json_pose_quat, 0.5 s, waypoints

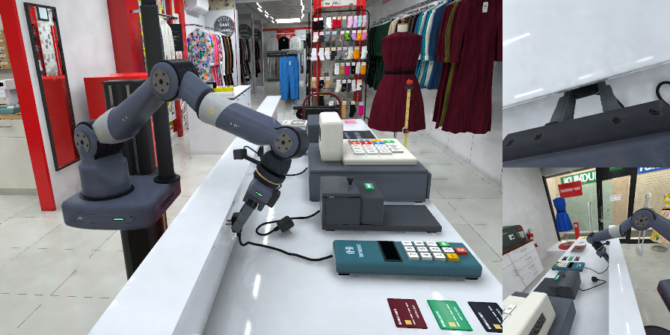R 319 461 101, 1 -54 -84, -100 1 -1, 36. Camera 1143 609 482, -95 -13 -29, -13 99 -4
{"arm": {"position": [0.319, 0.461, 0.101], "rotation": [0.194, 0.675, -0.682, 0.202], "gripper": 0.036}}

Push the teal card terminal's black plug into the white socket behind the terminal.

{"arm": {"position": [0.319, 0.439, 0.100], "rotation": [0.195, 0.675, -0.683, 0.201], "gripper": 0.000}}
